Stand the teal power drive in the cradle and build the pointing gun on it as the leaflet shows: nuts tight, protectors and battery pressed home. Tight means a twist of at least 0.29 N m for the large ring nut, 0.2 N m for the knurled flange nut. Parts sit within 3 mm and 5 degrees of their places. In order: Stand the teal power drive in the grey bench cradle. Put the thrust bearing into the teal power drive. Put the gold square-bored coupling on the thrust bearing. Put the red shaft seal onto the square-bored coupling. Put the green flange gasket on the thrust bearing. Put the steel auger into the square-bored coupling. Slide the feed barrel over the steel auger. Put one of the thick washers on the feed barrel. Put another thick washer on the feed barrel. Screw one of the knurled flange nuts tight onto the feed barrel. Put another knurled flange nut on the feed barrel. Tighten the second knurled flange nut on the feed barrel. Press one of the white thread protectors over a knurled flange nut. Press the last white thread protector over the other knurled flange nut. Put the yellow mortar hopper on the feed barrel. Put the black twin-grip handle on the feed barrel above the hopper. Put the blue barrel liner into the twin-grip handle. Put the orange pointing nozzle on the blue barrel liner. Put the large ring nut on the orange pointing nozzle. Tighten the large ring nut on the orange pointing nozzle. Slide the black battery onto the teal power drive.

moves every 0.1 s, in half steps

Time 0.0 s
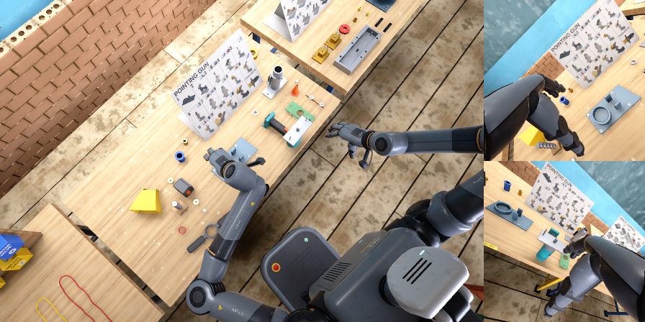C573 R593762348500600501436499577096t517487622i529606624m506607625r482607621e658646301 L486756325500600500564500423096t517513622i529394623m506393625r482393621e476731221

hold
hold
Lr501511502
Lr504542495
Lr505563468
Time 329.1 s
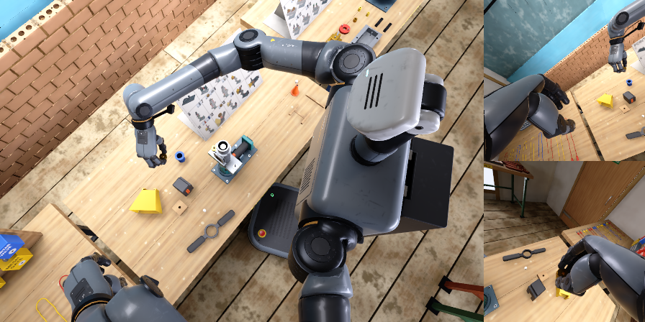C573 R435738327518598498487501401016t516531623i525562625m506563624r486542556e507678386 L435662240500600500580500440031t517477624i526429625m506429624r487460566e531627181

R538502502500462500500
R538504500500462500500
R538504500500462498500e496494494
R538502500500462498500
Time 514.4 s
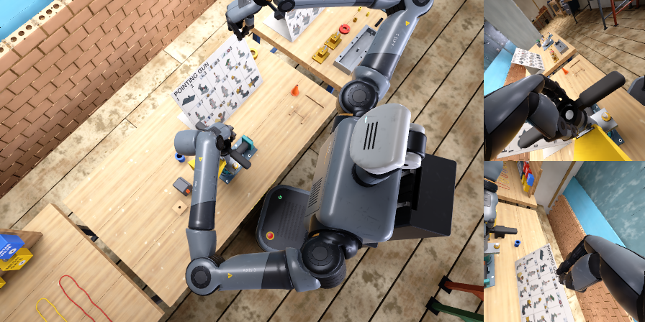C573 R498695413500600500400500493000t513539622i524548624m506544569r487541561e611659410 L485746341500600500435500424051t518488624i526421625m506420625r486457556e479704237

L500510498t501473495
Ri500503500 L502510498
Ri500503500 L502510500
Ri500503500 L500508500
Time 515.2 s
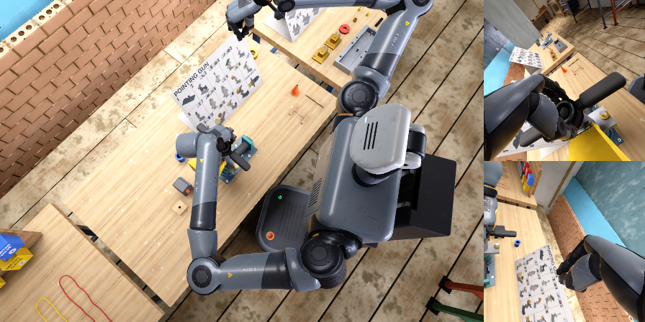C573 R498695414500600500400500493000t513539622i524548624m506544569r487541561e611659410 L485751341500600500435500424051t516488624i526421625m506420625r486457556e480706237

L500510500
Ri500502500 L500510498
Ri500502500 L500508498
L500508500
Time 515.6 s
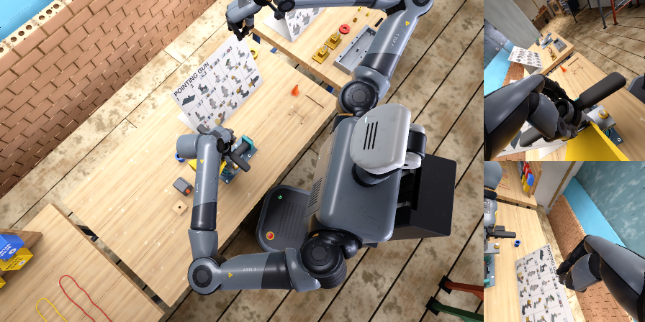C573 R498695414500600500400500493000t513539622i524548624m506544569r487541561e611659410 L485753341500600500435500424051t516488624i526421625m506420625r486457556e480707237

L500508500
L502506500
L500498500t504473495
hold
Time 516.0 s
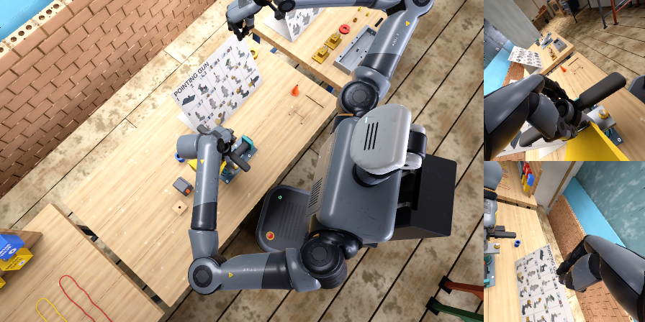C573 R498695413500600500400500493000t513539622i524548624m506544569r487541561e611659410 L485753341500600500435500424051t517488624i526421625m506420625r486457556e480708237

L500500500
hold
hold
hold
hold
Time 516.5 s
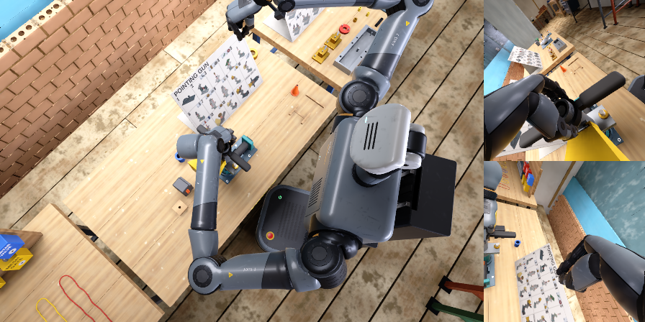C573 R498695414500600500400500493000t513539622i524548624m506544569r487541561e611659410 L485753341500600500435500424051t517488624i526421625m506420625r486457556e480708237

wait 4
Rt502502499
hold
hold
Rt501503499i500502500 Lt501479497i499511499m500510498
Lt500493500i500504500m500504500
Lt500501500i500499500m500499500
Lt500501500i500499500m500499500
Lt500501500i500498500m500498500
Lt500502500i500498500m500498500
Lt500505500i501494500m500494500r500501502
Lt500509500i501490500m500490500r500501505
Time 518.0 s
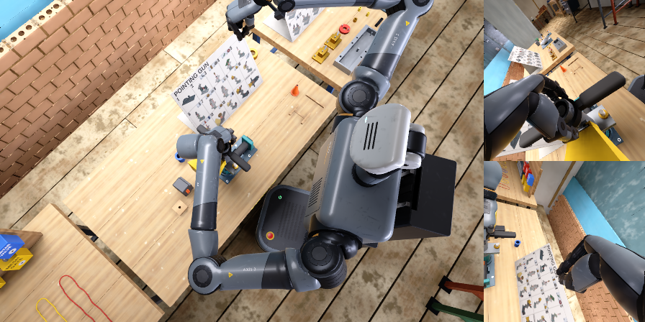C573 R498695413500600500400500493000t514539622i524548624m506544569r487541561e611659410 L485753341500600500435500424059t517493624i527417625m506416625r486457556e480708237

Lt500507500r500501505
Ri500503500 Lr500501505
Ri500503500 L500498500t500501500r500501505
Ri500503500 L500486500r500501505
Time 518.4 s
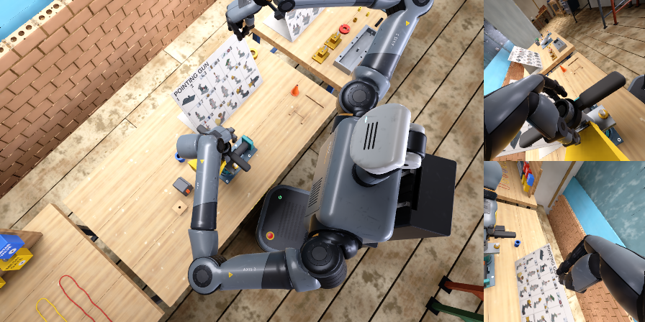C573 R498695414500600500400500493000t514539622i524548624m506544569r487541561e611659410 L485753341500600500435500424074t517499624i528409625m506408625r487459563e480708237

Ri500503500 L502468500t500499500
Ri500503500 L502444500
Ri500503500 L500424498500498500500i500501500m500502500
Ri500503500 L496420494500496500500t500494500i499507500m500505500
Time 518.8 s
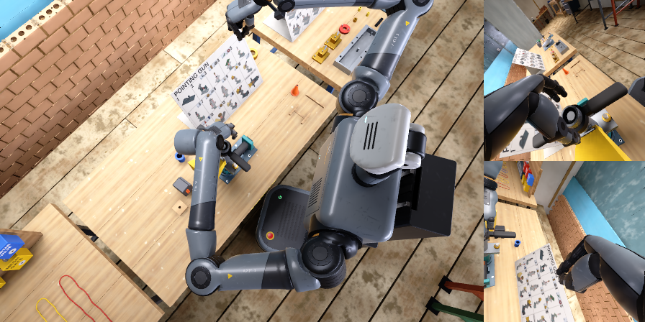C573 R498695414500600500400500493000t514539622i524548624m506544569r487541561e611659410 L485742341500600500435500424074t517499624i528409625m506408625r487459566e479703237

Ri500503500 L488430488500496500500t500491500i500504500
Ri500503500 L474456474500496500500t500496500i500503500m500505500
Ri500503500 L458482456500494500500t500497500i500504500m500505500
Ri500503500 L444502440500494500500t500498500e508492448
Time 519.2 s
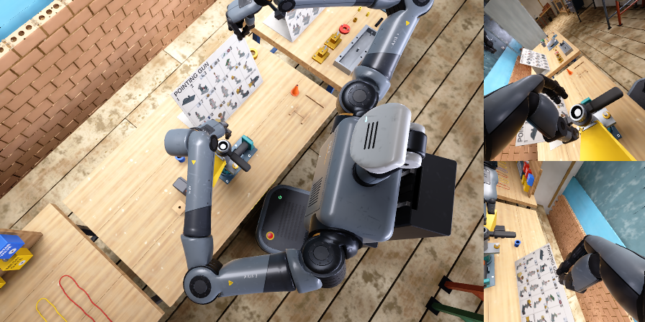C573 R499695414500600500400500493000t514539622i524548624m506544569r487541561e611659410 L479731335500600500438500421061t517492624i527414625m506415625r487459566e479699232

Ri500503500 L434514430500494500500t500499500i500499500m500501500
Ri500503500 L430518428500494500500t500489500i500503500m500505499r500500499
Ri500503500 L430518428500494500500t500499500i500501500m500501500r500501500
Ri500503500 L432518430498492500500t500491499i500507499m500506499r500500499
